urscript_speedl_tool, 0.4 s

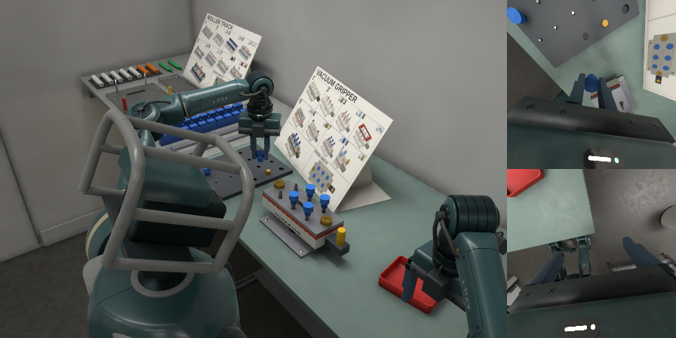R 296 621 512, 0 100 0, 57 0 -82, 110. L 16 679 1126, 1 100 0, 99 -1 -16, 23. Base. Camera 821, 0 54 84, 100 1 0

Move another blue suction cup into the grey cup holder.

speedl(in_tool([0.000, 0.000, 0.000, 0.00, 0.00, 0.00]), a=5) # right
rq_move(0) # right
speedl(in_tool([0.141, -0.196, 0.052, 0.00, 0.00, 0.00]), a=5) # left
rq_move(224) # left
set_base([0.000, 0.000, 0.000])
